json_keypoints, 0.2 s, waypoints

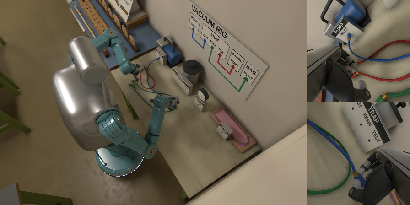R 473 -166 38, 6 -17 -98, 94 35 0, 4, tips 18 33 106, 18 59 108, 6 44 65. L 393 180 64, -7 18 -98, -92 -39 0, 14, tips 17 -26 107, 17 -68 108, 6 -43 74. Base. Camera 114 -662 1179, 20 46 -87, 87 -50 -6
{"right": {"points": [465.1, -146.4, 156.1, 461.6, -170.4, 38.0, 483.7, -162.3, 38.1], "thumb": [17.9, 32.9, 106.2], "index": [18.1, 59.2, 108.0], "middle": [6.4, 43.6, 65.3]}, "left": {"points": [401.8, 159.0, 181.4, 377.3, 173.4, 63.6, 408.7, 186.6, 63.6], "thumb": [16.6, -26.5, 106.7], "index": [17.2, -67.6, 107.6], "middle": [6.2, -43.3, 73.9]}, "base": [0.0, 0.0, 0.000]}

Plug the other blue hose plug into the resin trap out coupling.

{"right": {"points": [466.1, -137.1, 160.0, 466.1, -161.1, 42.0, 484.3, -152.7, 42.0], "thumb": [18.0, 34.0, 104.8], "index": [18.5, 55.4, 106.4], "middle": [6.4, 43.6, 65.2]}, "left": {"points": [401.8, 159.0, 181.4, 377.3, 173.5, 63.6, 408.7, 186.6, 63.6], "thumb": [17.1, -26.1, 106.9], "index": [16.9, -67.4, 107.6]}}
